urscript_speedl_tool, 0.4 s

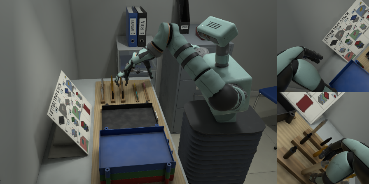R -88 790 1360, 0 100 0, -99 0 -13, 36, tips 13 15 105, 18 63 105, 4 63 105. L 13 441 823, 0 100 0, 100 0 6, 81, tips 13 10 103, 18 -89 104, 3 -90 105. Base. Camera 888, 1 53 85, 100 -3 0

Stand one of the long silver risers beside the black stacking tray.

speedl(in_tool([0.004, 0.000, 0.012, 0.00, 0.00, 0.00]), a=5) # right
rq_move(173) # right
set_thumb([0.000, 0.013, 0.001]) # right
set_index([0.000, -0.010, 0.000]) # right
set_middle([0.000, -0.010, 0.000]) # right
speedl(in_tool([0.000, 0.000, 0.000, 0.00, 0.00, 0.00]), a=5) # left
rq_move(0) # left
set_thumb([0.000, 0.000, 0.000]) # left
set_index([0.000, 0.000, 0.000]) # left
set_middle([0.000, 0.000, 0.000]) # left
set_base([0.000, 0.000, 0.000])
